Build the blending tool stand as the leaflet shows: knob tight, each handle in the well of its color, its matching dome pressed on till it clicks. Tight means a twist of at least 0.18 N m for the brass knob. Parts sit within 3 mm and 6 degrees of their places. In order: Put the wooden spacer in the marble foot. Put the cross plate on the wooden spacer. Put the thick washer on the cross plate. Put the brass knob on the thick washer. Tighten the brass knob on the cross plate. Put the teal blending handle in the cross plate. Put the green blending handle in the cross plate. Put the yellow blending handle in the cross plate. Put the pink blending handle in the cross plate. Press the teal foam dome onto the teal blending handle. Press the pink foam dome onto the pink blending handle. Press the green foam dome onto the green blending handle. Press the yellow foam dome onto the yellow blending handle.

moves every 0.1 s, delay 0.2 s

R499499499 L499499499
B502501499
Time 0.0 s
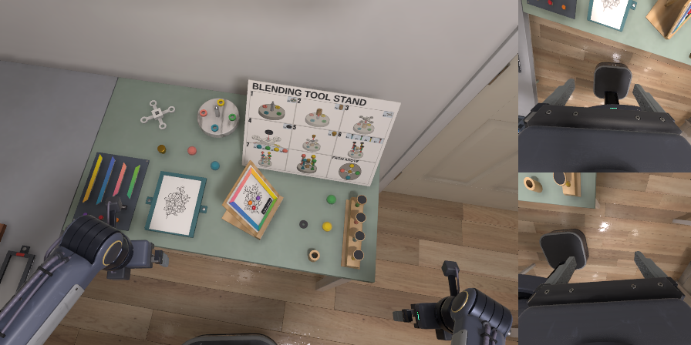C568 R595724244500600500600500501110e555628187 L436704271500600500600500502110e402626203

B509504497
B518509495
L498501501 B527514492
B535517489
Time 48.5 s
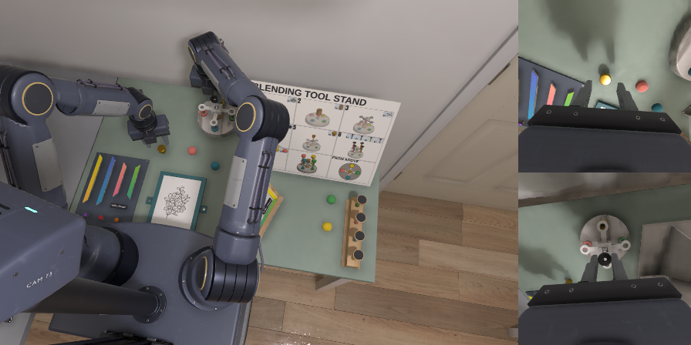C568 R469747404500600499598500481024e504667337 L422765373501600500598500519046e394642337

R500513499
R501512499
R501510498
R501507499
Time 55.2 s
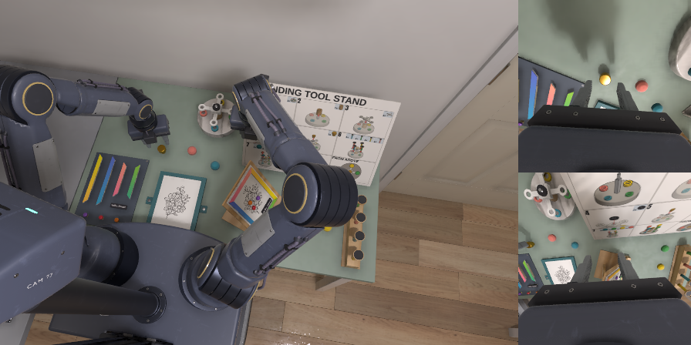C568 R503723354502600509598500481048e523631278 L422765373500600500598500519046e394642337

R532501459502499499500
R534502461502500499500
R536503463502500499500
R538503465502500500500
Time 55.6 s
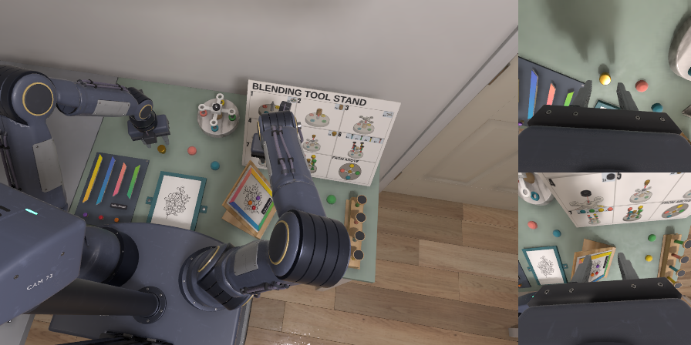C568 R515723338502599512598500482048e517627263 L422765373500600500598500519046e394642337

R539503467502500500500
R542505468502500499500
R541506471502500499500
R543507472503500499500
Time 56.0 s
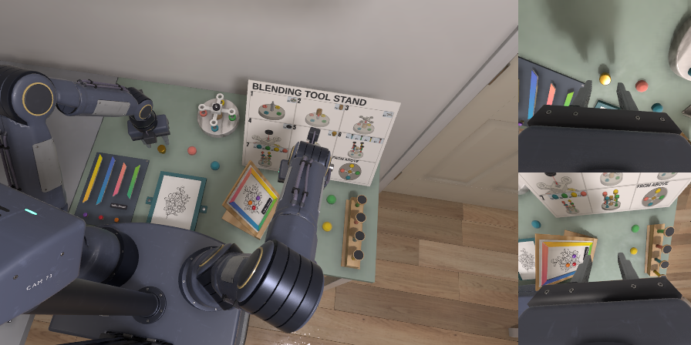C568 R531725323503599516598500482048e507624252 L422765373500600500598500519046e394642337

R544507473503500499500
R544508473503500499500
R544508473503500499500
R543510474503500498500
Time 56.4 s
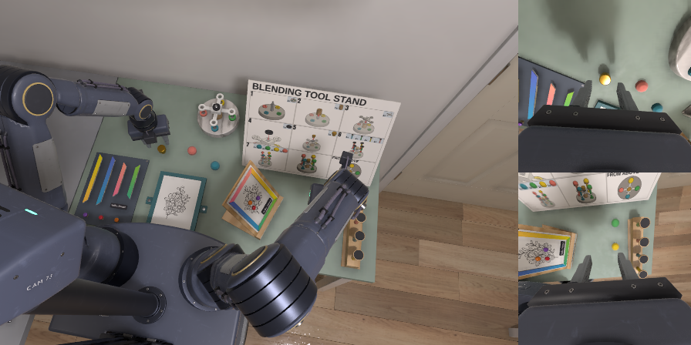C568 R551728310503598520598500482048e507624253 L422765373501600500598500519046e394642337

R541513477503500498500
R531519482
R521523487
R512526492
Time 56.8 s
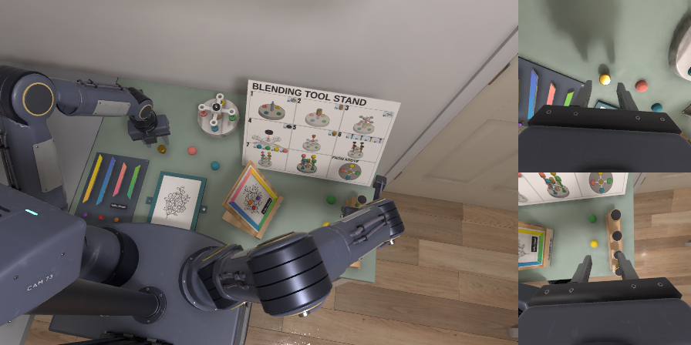C568 R569733300505597525598500482048e515626259 L422765373500600500598500519046e394642337

R505525496
R500519498
R499511499
R499504499
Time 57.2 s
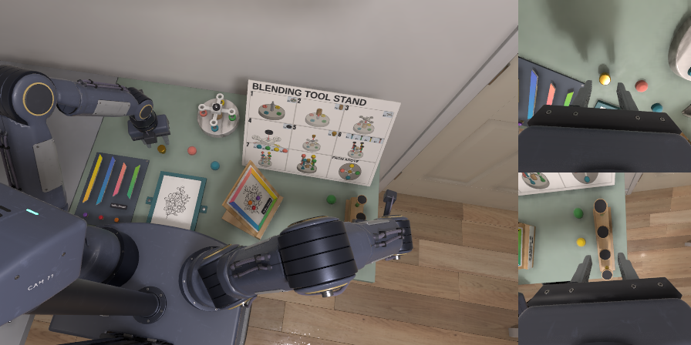C568 R574743297505597525598500482048e522629264 L422765373500600500598500519046e394642337

hold
hold
hold
hold
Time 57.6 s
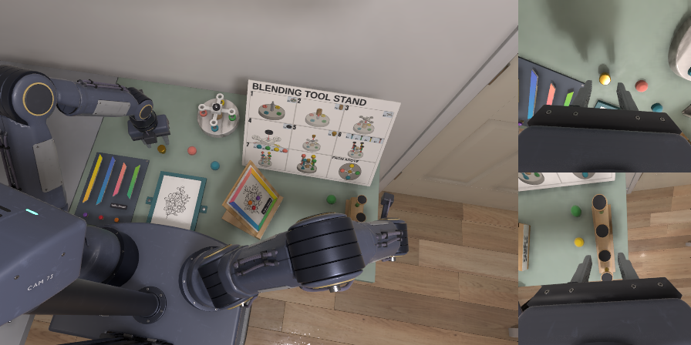C568 R574746297505597525598499482048e524630265 L422765373500600500598500519046e394642337

L499501499
L499504499500500500497
L499509499500499500500
L500513500
L500517499500498500500
L500519499500498500495
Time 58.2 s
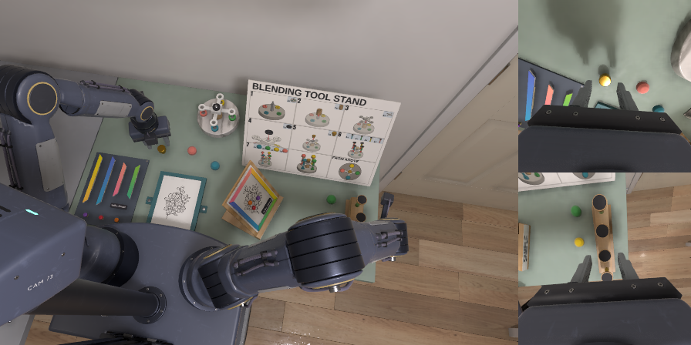C568 R574746297505597525598499482048e524630265 L422768373500600500598500520046e395643338

L499518500
L499516500500499500500
L499511500
L499506500
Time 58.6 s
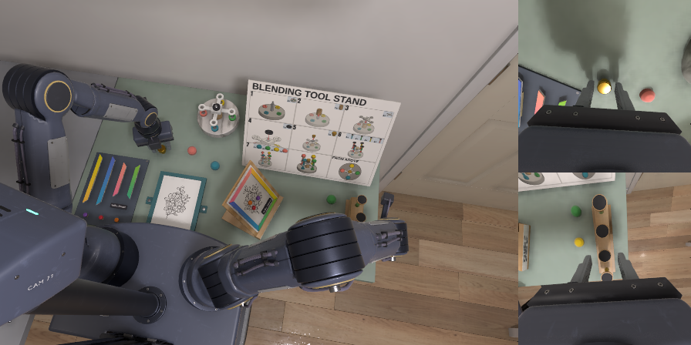C568 R574746297505597525598499482048e524630265 L422777373500600499598500522038e399648343

hold
L499500499
L499500499500500500493
hold
hold
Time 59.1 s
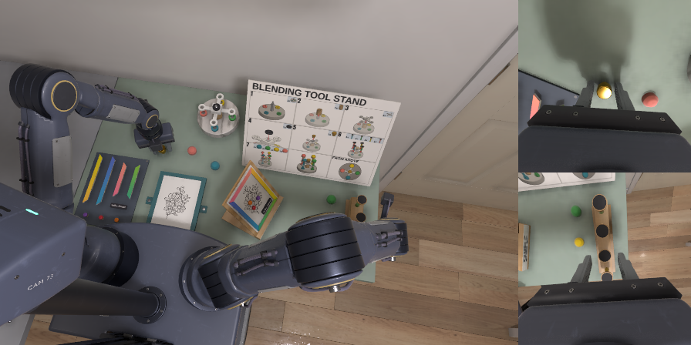C568 R574746297505597525598499482048e524630265 L422778373500600499597500522038e400650344

hold
hold
L499499499500500499493
hold
L499500499500500500493
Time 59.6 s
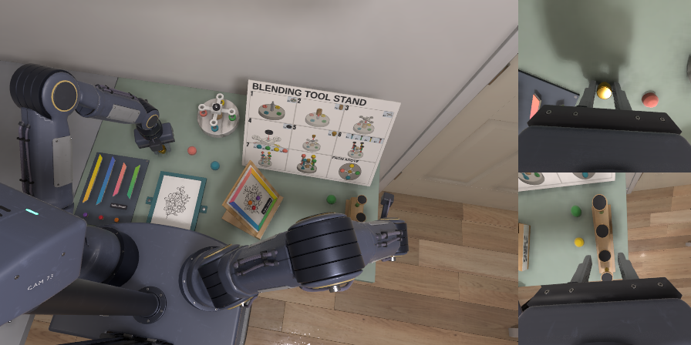C568 R574746297505597525598499482048e524630265 L422778373500600499597500522031e400650344

hold
hold
hold
hold
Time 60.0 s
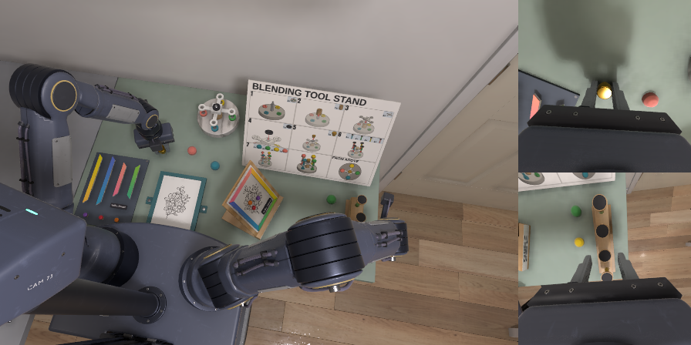C568 R574746297505597525598499482048e524630265 L422778373500600499597500522026e399650344

L499494500
L499487500
L499476499
L499467499
L500458500
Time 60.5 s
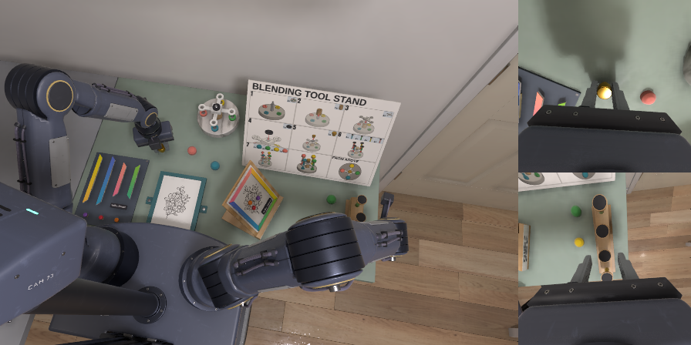C568 R574746297505597525598499482048e524630265 L422775373500600499597500522026e399648343

L502453502
L510453508e488484481
L519458514500499500500
L527471519500497500500
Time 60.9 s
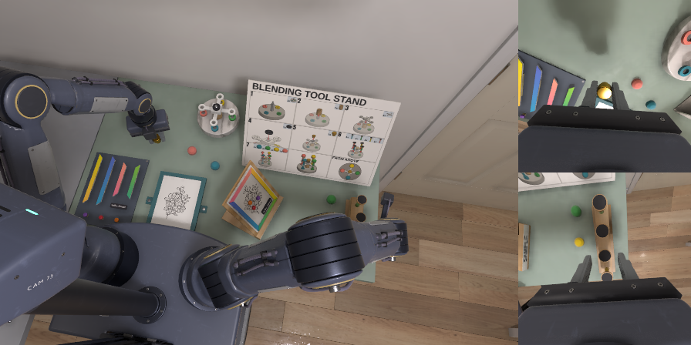C568 R574746297505597525598499482048e524630265 L424755374500600499597500522026e392638332

L532482521500496500500
L534490523500496500500
L535495524501497500500
L535499524501497500500
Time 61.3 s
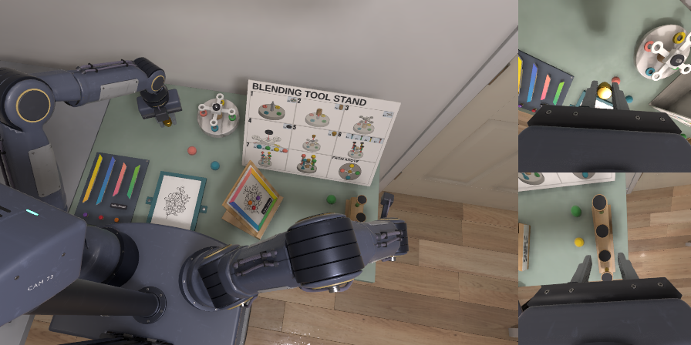C568 R574746297505597525598499482048e524630265 L437746383500600499596500527026e398640334

L536500524501497500500
L535500524500496500500
L535499524500497499500
L534499523501497499500
